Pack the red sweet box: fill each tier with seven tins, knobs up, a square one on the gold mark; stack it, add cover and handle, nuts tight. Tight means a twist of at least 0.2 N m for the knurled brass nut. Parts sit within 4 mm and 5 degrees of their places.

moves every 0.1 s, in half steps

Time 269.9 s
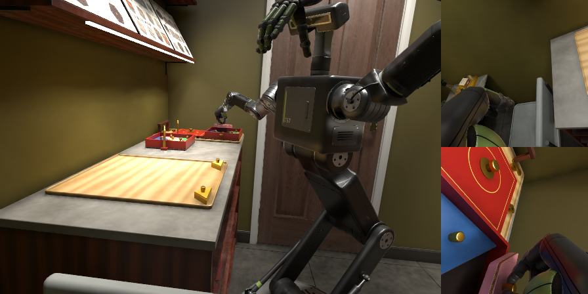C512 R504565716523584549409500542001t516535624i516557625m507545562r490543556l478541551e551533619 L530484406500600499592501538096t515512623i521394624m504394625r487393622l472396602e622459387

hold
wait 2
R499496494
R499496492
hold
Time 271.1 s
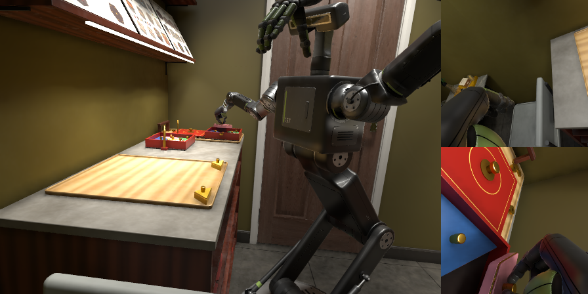C512 R504564715522584549409500541001t516535624i516557625m507545562r490543556l478541551e552534619 L530484406500600499592501538096t515512623i521394624m504394625r487393622l472396602e622459387

R500498490503492504500
R500498490503492504500
R501500492503492504500
R499502492503494504500
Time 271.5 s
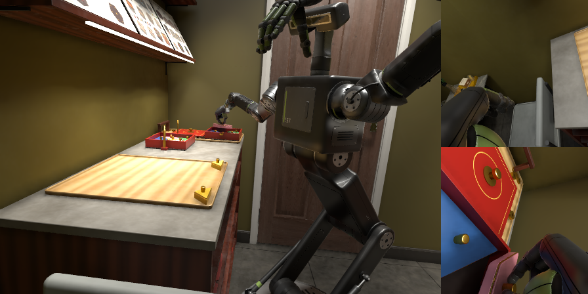C512 R504565714517584552407496536001t516535624i516557625m507545562r490543556l478541551e555536618 L530484406500600499592501538096t515512623i521394624m504394625r487393622l472396602e622459387

R499508494
R498508498
R500508498
R499508496
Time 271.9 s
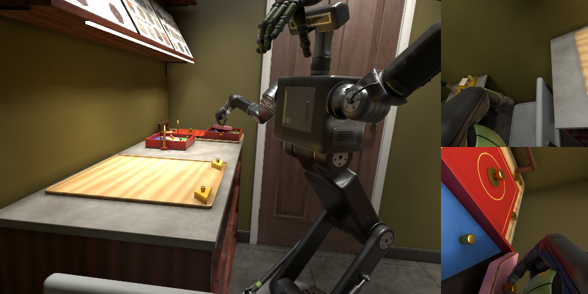C512 R504567714515584552406496535001t516535624i516557625m507545562r490543556l478541551e555538618 L530484406500600499592501538096t515512623i521394624m504394625r487393622l472396602e622459387

R499508496
R500508498
R500506498
R499502496
